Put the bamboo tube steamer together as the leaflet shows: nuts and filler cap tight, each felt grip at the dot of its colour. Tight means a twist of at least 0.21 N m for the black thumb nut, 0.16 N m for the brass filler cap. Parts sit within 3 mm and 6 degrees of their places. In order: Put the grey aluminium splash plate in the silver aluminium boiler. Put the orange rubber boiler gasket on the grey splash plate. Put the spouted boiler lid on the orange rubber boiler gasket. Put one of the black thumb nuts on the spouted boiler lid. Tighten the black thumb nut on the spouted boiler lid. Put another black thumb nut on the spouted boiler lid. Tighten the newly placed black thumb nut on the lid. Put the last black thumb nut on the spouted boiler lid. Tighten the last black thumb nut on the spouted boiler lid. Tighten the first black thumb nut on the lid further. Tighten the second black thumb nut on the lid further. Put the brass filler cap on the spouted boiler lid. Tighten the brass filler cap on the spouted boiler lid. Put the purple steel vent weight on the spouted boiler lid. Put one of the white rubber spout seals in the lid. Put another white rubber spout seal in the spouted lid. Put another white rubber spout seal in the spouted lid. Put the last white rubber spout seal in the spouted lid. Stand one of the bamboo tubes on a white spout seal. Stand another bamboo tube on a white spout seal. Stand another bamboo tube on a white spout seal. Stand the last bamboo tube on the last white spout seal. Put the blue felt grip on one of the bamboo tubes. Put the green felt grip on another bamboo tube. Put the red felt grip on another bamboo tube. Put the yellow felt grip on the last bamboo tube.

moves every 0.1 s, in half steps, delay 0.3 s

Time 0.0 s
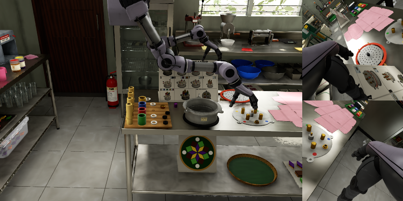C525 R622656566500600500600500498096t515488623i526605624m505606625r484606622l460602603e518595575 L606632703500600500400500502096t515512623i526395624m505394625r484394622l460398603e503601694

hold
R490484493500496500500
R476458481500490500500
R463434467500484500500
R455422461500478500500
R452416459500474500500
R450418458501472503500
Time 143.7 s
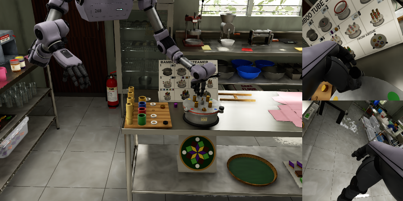C525 R422598503500600500590500455096t515488623i526605624m505606625r484606622l460602603e361591570 L578672643500600500530500405034t515478624i523429625m505430625r489460566l473462559e523598663

L497502501500604500500t501500500i500501500m500501500
L500502500501608498500t501492498i500503499m500503499r500500499l500500499
L500500500499608497500t501484496i499508498m500506498r500500497l500500497
L497500501498608499500t501482495i499509498m500508497
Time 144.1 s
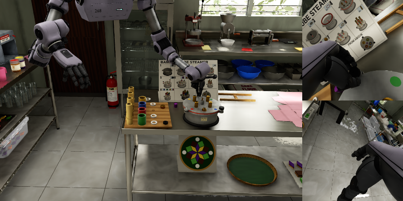C525 R422598503500600500590500455096t515488623i526605624m505606625r484606622l460602603e361591570 L578672643499600500480500402026t515474625i522433626m505434625r489460566l473462559e514601670

L499500502498608499500t500483495m500509496r500500497
L499500502498610499500t500485496m500509497r500500497l500500498
L499500502498610499500t499486497m500508498l500500498
L501500503498610499500t499488497i500507498m500507498r500500497l500500498
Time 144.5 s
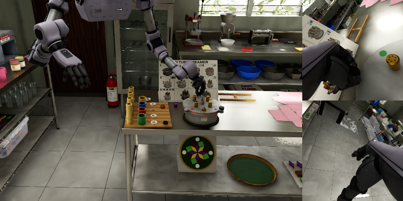C525 R422598503500600500590500455096t515488623i526605624m505606625r484606622l460602603e361591570 L578672643499600500423500436022t516472624i522435625m505435625r489460563l473462557e506602682

L500500504498610499500t499489497i500506498m500506498r500499497l500499498
L500500504500606500500t499490498i500504499m500504499l500499498
L500500504500598500500t499492498i500503499m500503499r500499498l500499498
L500500504497586501500t499493498r500499498l500499498
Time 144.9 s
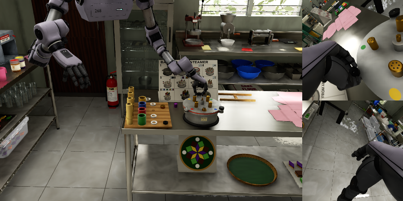C525 R422598503500600500590500455096t515488623i526605624m505606625r484606622l460602603e361591570 L578672643500600500402500519023t515473624i522436625m505435625r489460559l473462554e506592706

L500500504497580501500t499494499r500499499
L503500504499574502500
L503500504500568500500t499492498m500505498r500499500
L503500504500566500500
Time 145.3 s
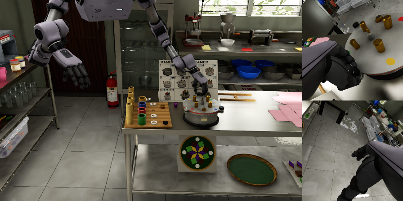C525 R422598503500600500590500455096t515488623i526605624m505606625r484606622l460602603e361591570 L578672643500600500434500575023t515473624i522435625m505434625r488458557l472461552e516583714

L503500504502568501500r500499499l500499500
L503500504501570503500i500505499
L503500504501572503500t499490498i500506499m500506498
L502498501499584502500
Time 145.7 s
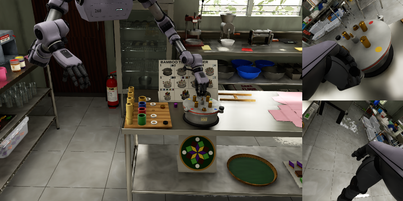C525 R422598503500600500590500455096t515488623i526605624m505606625r484606622l460602603e361591570 L578672643501600500470500595023t515473624i522434625m505435625r488457557l472460551e525577715

L502498501499598502500l500500499
L502498501499608502500
L503500499502610501500t499492498m500505499
L503500499502610501500t499493498i500505499
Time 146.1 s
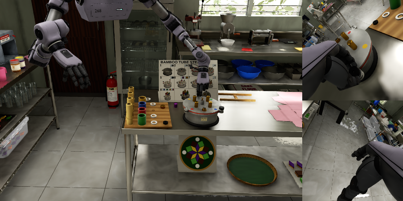C525 R422598503500600500590500455096t515488623i526605624m505606625r484606622l460602603e361591570 L578672643501600500534500594023t515472624i522434625m505434625r488457556l472460551e538575705

L503500499502610501500t499494498i500504499m500504499
L501498498502608501500l500500501
L501498498504608502500t499495499m500505498r500500501
L501500498504610500500t500493499
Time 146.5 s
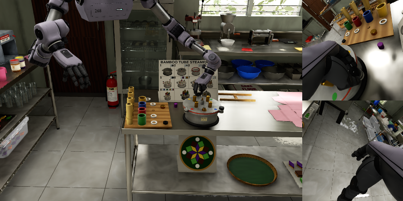C525 R422598503500600500590500455096t515488623i526605624m505606625r484606622l460602603e361591570 L578672643501600499586500551023t515472624i522434625m505434625r488457556l472460550e540582690

L499498497503604499500t500491498i500504499m500506498
L499498497503570499500
Lr500500499
Lt500491498m500504498
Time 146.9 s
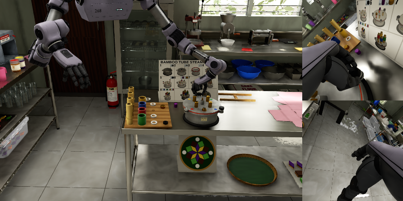C525 R422598503500600500590500455096t515488623i526605624m505606625r484606622l460602603e361591570 L578672643500600499594499467024t514473624i522435625m505434625r488457557l472460551e537590666

hold
Lt500494499i500503500m500503499
L499500497t500498500i500501500m500501500
L499502497500496500500t500501500i500500499m500500501
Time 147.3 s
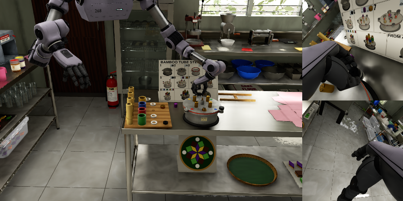C525 R422598503500600500590500455096t515488623i526605624m505606625r484606622l460602603e361591570 L578672643500600500590500456024t515473624i522435625m505435625r488457556l472460551e535591664

L499502497500494500500i500499500m500499500
L499500497499490502500t500501500i500499500
L500500500500458500500i500499500m500499499
L500500500500418500500t500503500i500498500m500497500
L501500503500396500500t500506500i501493500m500493500r500501503l500501502
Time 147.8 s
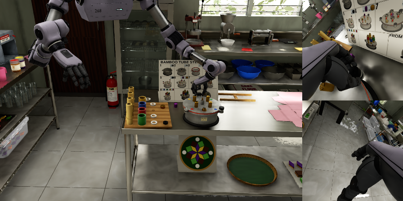C525 R422598503500600500590500455096t515488623i526605624m505606625r484606622l460602603e361591570 L578672643500600500592500460027t515475625i522433626m505434625r488457556l472460551e536590663

L502498501498390499500i501493500m500493500r500501505l501502505
L499498502497392501500t500503500m500495500r500501505l501502506
L499498502497390501500r500501505l500502505
L499500502497390501500r500501505l500501503
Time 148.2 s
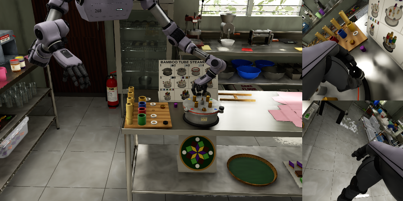C525 R422598503500600500590500455096t515488623i526605624m505606625r484606622l460602603e361591570 L578672643501600501597499524037t515480625i523427626m505428625r488458558l472461553e540586677

L499500502497390501500r500501504l500500502
L499500502498390499500r500501503
L499500502498394499500
L497500501496404498500
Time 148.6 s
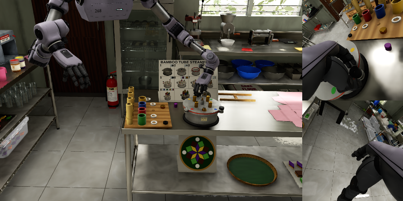C525 R422598503500600500590500455096t515488623i526605624m505606625r484606622l460602603e361591570 L578672643500600501560499580040t515481625i523425625m505426625r489459564l473463558e539581694

L497500501496422498500
L499500497496430498500
L499500497498432499500
L496500498498434499500
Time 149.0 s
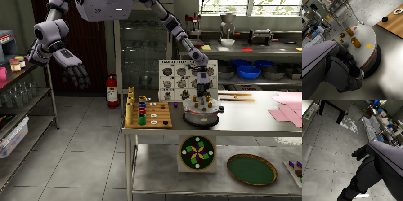C525 R422598503500600500590500455096t515488623i526605624m505606625r484606622l460602603e361591570 L578672643500600501493499600040t515481625i523425625m505426625r489460566l473462559e534574711

L498500499499432497500
L498500499499428497500
L498500499499422497500
L498502499501416498500
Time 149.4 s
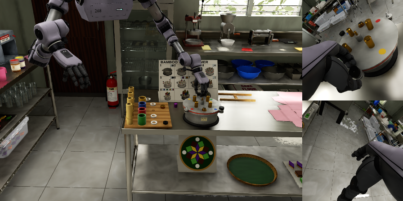C525 R422598503500600500590500455096t515488623i526605624m505606625r484606622l460602603e361591570 L578672643499600500442499581040t515481625i523425625m505426625r489460566l473462559e519581715

L501500498501404498500
L501500498502396496500
L501500498502394496500
L499500497501390498500
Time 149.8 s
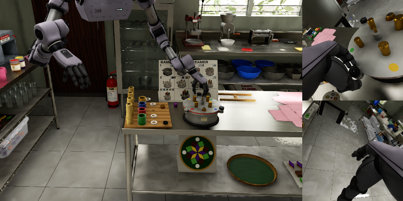C525 R422598503500600500590500455096t515488623i526605624m505606625r484606622l460602603e361591570 L578672643498600500406499533040t515481625i523425625m505426625r489460566l473462559e508590709

L501498498501392498500
L501498498503390499500
L501498498503392499500
L501498498502392501500
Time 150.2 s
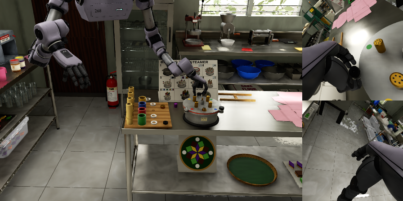C525 R422598503500600500589500455096t515488623i526605624m505606625r484606622l460602603e361591570 L578672643500600499409499458040t515481625i523425625m505426625r489460566l473462559e504599692

L500500500504392502500
L500498500504390502500
L500498500502390501500
L499498502502398501500
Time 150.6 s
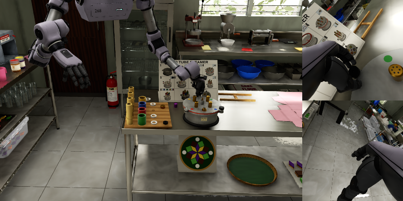C525 R422598503500600500590500455096t515488623i526605624m505606625r484606622l460602603e361591570 L578672643500600498456499410040t515481625i523425625m505426625r489460566l473462559e508602678

L501498503504434502500
L500498500
L497500501501496503500
hold
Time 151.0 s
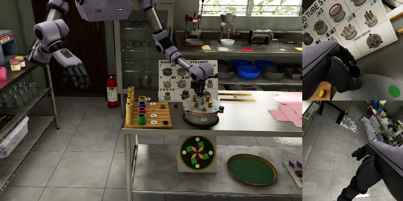C525 R423598503500600500590500455096t515488623i526605624m505606625r484606622l460602603e361591570 L578672643501600500530500405040t515481625i523425625m505426625r489460566l473462559e522598663

hold
L500498500500502500500t500497500i500502500m500501500
L500498500500504500500t500494500i500505500m500505500
L500500500500506500500
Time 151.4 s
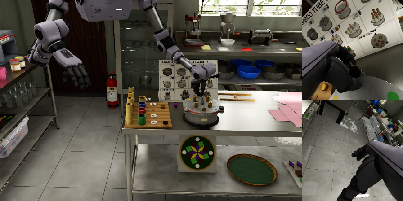C525 R422598503500600500590500455096t515488623i526605624m505606625r484606622l460602603e361591570 L578672643500600500532500405040t515481625i523425625m505426625r489460566l473462559e523598663

L500502500500512500500t500495500i500505500m500505500
L500502500500546500500t500495500i500505500m500505500
L500500500498584499500t500499500i500501500m500501500
L497500501500602500500t501492498i500504499m500503499r500500499l500500499
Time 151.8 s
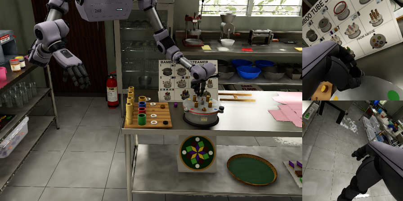C525 R422598503500600500590500455096t515488623i526605624m505606625r484606622l460602603e361591570 L578672643500600500527500404029t515475625i523430625m505431625r489460566l473462559e522598663

L497500501501610498500t501486496i500506498m500506498r500500497l500500497
L500500500499610497500t501483495i499508498m500507498
L499500502498610499500m500506498r500500497
L501500503500608500500i499508498m500507498r500500497l500500498
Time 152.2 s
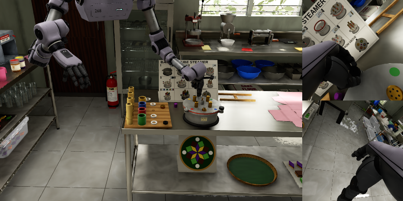C525 R422598503500600500590500455096t515488623i526605624m505606625r484606622l460602603e361591570 L578672643499600500462500407023t516472624i522433625m505434625r489460565l473462558e511602673

L501500503499610497500l500500498
L501500503498610499500t500486496m500506498r500500497l500500498
L502500501498608499500i500506498m500505498r500499497l500499498
L502500501498610499500t500487497i500506499l500499498
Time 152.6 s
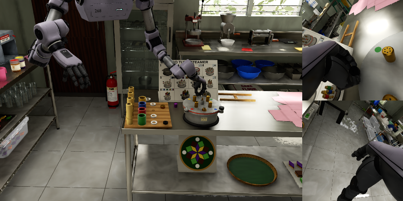C525 R422598503500600500590500455096t515488623i526605624m505606625r484606622l460602603e361591570 L578672643499600501412500453022t515471624i522434625m505434625r489460561l473462556e504601687

L500498500497608501500i500505499m500504499r500499497l500499498
L500498500497600501500r500499498l500499498
L502498501497590501500t501488497
L502500501498582499500t500490497i500505499r500499499l500499499
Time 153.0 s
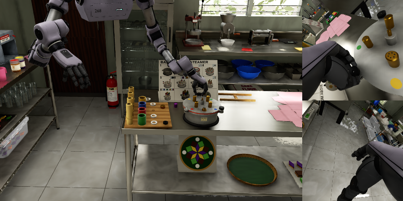C525 R422598503500600500590500455096t515488623i526605624m505606625r484606622l460602603e361591570 L578672643500600501404500528022t515472624i522434625m505435624r488459558l473461553e506592706

L503500499500574500500t500491497i500504499m500504498r500499499l500499499
L503500499499570502500t500492498m500503499
L502500501499568502500t500491498
L502498501499570502500t500488497i500505499m500504499
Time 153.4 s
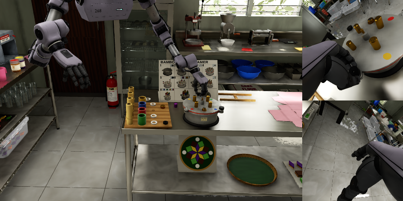C525 R422598503500600500590500455096t515488623i526605624m505606625r484606622l460602603e361591570 L578672643501600500439500580023t515472624i522434625m505434625r488458556l472460551e516583714

L503498499501570503500t500487497
L503498499501574503500i500506499m500505498
L501498498499588502500t500488497
L501498498499600502500t500489497
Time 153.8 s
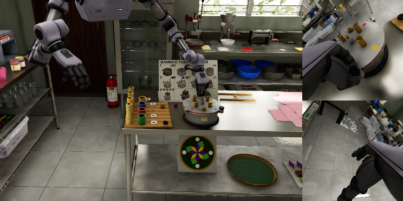C525 R422598503500600500590500455096t515488623i526605624m505606625r484606622l460602603e361591570 L578672643500600501490499600022t515471624i522433625m505434625r488457556l472460551e532574713

L501498498499610502500
L499500497499608502500t500490498
L499500497501610503500t500491498i500505499m500505499
L499498497502610501500m500504499
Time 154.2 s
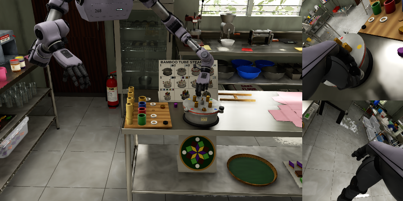C525 R422598503500600500590500455096t515488623i526605624m505606625r484606622l460602603e361591570 L578672643501600500547499588022t515471624i522433625m505434625r488457556l472460551e538576704

L499498497502608501500i500504499
L499500497502610501500t500491498
L497500496504610500500t500492498i500503499m500503499
L497500496504598500500t500493498
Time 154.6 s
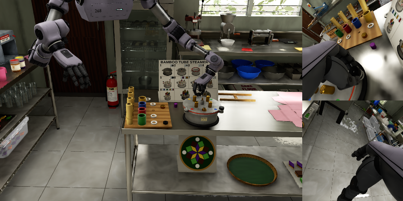C525 R423598503500600500590500455096t515488623i526605624m505606625r484606622l460602603e361591570 L578672643501600499595500530023t515472624i522434625m505434625r488457556l472460551e540584683

L496500498502560501500
L498498499502524501500
Lt499490498i500504499
L498500499t500489497
